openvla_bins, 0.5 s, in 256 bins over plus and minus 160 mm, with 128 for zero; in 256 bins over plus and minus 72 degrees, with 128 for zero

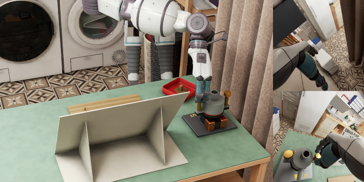R 233 15 1654, -4 85 53, -5 53 -85, 21, tips 21 37 153, 34 78 155, 8 78 154. L 923 -225 1964, -3 85 53, -12 -53 84, 119, tips 21 13 152, 30 -130 154, 6 -130 154. Camera 1035, 2 -85 -53

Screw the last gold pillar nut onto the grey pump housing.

128 128 128 130 66 89 58 128 126 127 128 131 127 129 129 128 128 128 128 128 128 128 255 128 128 128 128 128 128 128 128 128
